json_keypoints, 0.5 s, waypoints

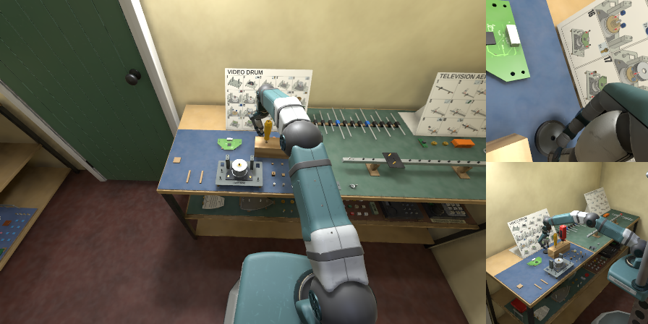R 707 221 47, -28 -32 -90, 72 55 -42, 0, tips 15 36 125, 16 58 126, 6 44 74. Base. Head 10 53. Camera 13 186 729, 59 11 -80, 18 -98 0
{"arm": {"points": [740.2, 259.3, 155.0, 699.3, 215.1, 50.7, 713.8, 226.0, 42.3], "thumb": [15.3, 36.3, 124.7], "index": [15.8, 57.5, 125.7], "middle": [6.4, 43.8, 74.4]}, "base": [0.0, 0.0, 0.000], "head": [0.177, 0.923]}

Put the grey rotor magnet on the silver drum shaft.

{"arm": {"points": [739.9, 258.9, 138.3, 699.4, 215.4, 33.5, 714.2, 226.5, 25.1], "thumb": [15.2, 36.3, 124.8], "index": [15.6, 57.1, 125.8], "middle": [6.4, 43.8, 74.5]}, "base": [0.0, 0.0, 0.001], "head": [0.174, 0.923]}
